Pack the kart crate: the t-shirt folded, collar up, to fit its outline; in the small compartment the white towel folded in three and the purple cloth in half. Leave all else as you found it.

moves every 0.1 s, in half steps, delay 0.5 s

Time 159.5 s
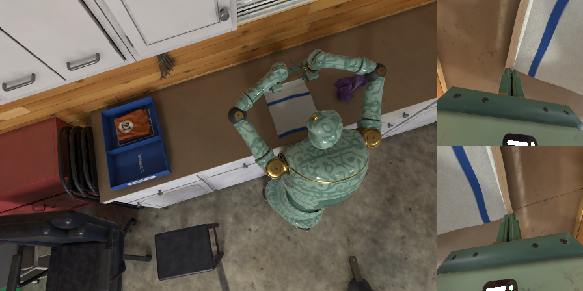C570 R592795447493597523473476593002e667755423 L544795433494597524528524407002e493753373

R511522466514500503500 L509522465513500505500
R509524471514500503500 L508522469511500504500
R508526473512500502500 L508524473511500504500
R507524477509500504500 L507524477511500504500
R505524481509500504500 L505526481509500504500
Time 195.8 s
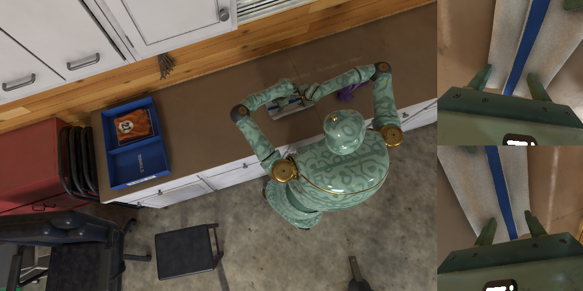C570 R584809426484591539465458584060e662746418 L552811419496599510538511408080e499741370

L498500506
hold
hold
hold
R500496500496500499500 L498494499500500500497
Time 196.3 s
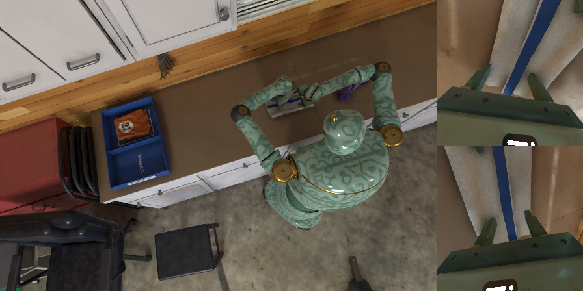C570 R584809426484591539465458584060e662746418 L551811422496599510538511408080e499741371

R501492498493500497497 L499490497500500500492
R501490498489500496500 L501486496500500500497
R501490498488500493500 L502486494
R501492496486500492500 L503488493498500499497
R502494494483500494488 L504490489496500499481
R504496491481502493500 L507494481496502499500
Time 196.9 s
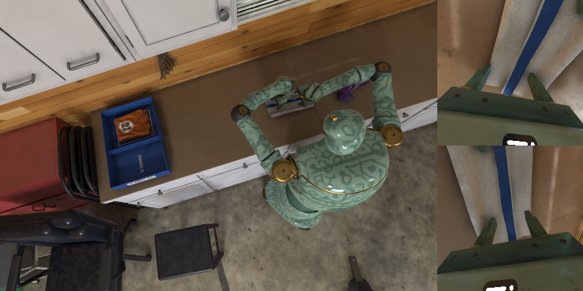C570 R584809426484591537465460585060e662745418 L550810422496599510538511408072e499741371

R506498485479504492486 L511496476494508500480
R511500476478510491500 L515498467490514498500
R515502471476514491488 L519498462489518496484
R514504473479512492500 L515498465491516496500
R510504480485510494500 L511498476494510498500
